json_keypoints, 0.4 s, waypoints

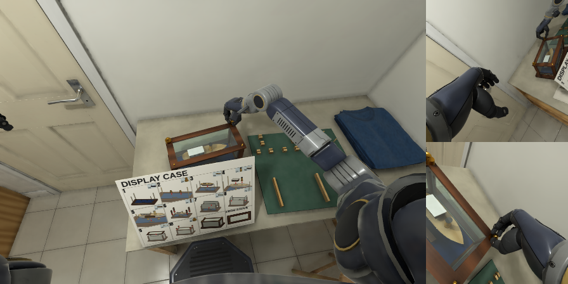R 581 -160 980, 0 0 -100, 87 49 0, 7, tips 15 35 123, 23 56 124, 6 57 122, -10 40 63, -21 39 57. L 376 412 1259, 18 -11 -98, -85 49 -21, 66, tips 15 -6 125, 21 -87 125, 4 -87 125, -12 -88 122, -27 -89 109. Base. Head -9 56. Camera 101 -9 1577, 55 -8 -83, -15 -99 0
{"right": {"points": [580.1, -160.4, 1100.4, 569.0, -167.0, 980.4, 592.2, -153.9, 980.5], "thumb": [15.2, 34.6, 123.2], "index": [23.3, 55.7, 124.3], "middle": [5.7, 56.8, 122.4], "ring": [-10.1, 39.9, 63.3], "little": [-21.1, 39.2, 56.8]}, "left": {"points": [354.6, 424.8, 1376.7, 339.8, 433.0, 1250.3, 412.6, 391.0, 1268.3], "thumb": [15.2, -6.4, 124.8], "index": [21.5, -87.2, 125.4], "middle": [4.1, -87.4, 125.4], "ring": [-12.4, -87.7, 121.6], "little": [-27.1, -88.7, 109.3]}, "base": [0.0, 0.0, 0.000], "head": [-0.149, 0.986]}

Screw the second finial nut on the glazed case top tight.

{"right": {"points": [582.4, -158.9, 1094.1, 572.6, -156.5, 974.1, 591.8, -162.3, 974.1], "thumb": [16.8, 47.4, 119.0], "index": [22.5, 51.1, 122.1], "middle": [5.4, 52.8, 122.0], "ring": [-10.0, 39.7, 58.6], "little": [-20.8, 39.2, 53.4]}, "left": {"points": [355.6, 425.1, 1376.5, 340.7, 433.4, 1250.2, 413.4, 391.4, 1268.1], "index": [21.5, -87.0, 125.4], "middle": [4.1, -87.7, 125.3], "ring": [-12.1, -88.1, 121.6], "little": [-27.5, -89.7, 109.0]}}
